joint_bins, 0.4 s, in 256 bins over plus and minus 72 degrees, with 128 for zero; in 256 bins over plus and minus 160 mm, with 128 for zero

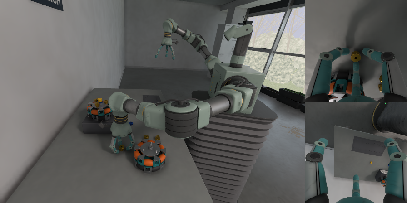R joints 142 53 -117 80 -119 142 59, 450 -410 365, 0 0 -100, 0 100 0, 142, tips 0 -82 147, 71 41 147, -71 41 147. L joints 88 52 -97 87 -120 97 -47, 534 351 19, 0 0 -100, 60 -80 0, 39, tips 0 27 146, 24 -14 147, -24 -14 146. Torso joints 339. Base. Camera 314 865 513, 15 -90 -41, -98 -20 7

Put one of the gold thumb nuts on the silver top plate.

128 128 128 128 128 128 128 255 128 128 128 128 128 128 128 128 128 128 128 128 128 128 128 128 53 128 123 128 125 130 128 132 130 128 128 128 128 128
